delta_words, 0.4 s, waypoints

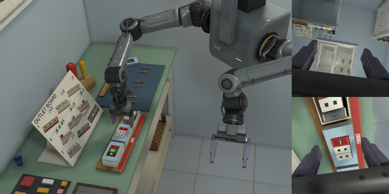R -204 1300 1448, -1 100 0, 95 1 -32, 85. L 204 983 878, -22 50 -84, 97 0 -26, 94. Base. Camera 1403, -4 62 78, 100 7 0

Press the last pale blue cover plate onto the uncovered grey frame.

R right 31 up 11 away 148 cw 12 L away 1 B500500500
